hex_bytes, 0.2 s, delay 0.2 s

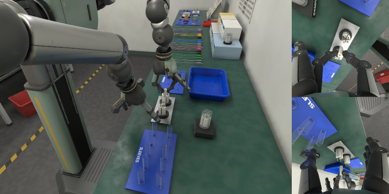R -28 464 560, 24 93 28, -75 0 66, 126, tips 0 -75 145, 23 74 147, 0 74 147, -23 74 147. L 70 434 664, 6 100 2, -99 7 -8, 8, tips 0 14 144, 23 -94 137, 0 -12 146, -23 -90 139. Base. Camera 568, -2 58 81, 100 3 0

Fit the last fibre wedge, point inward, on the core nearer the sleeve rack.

80080080080080080000080080080080080080080080080080080080086080982A80E7FD854FFF800800800800800800800800800800800800800800800
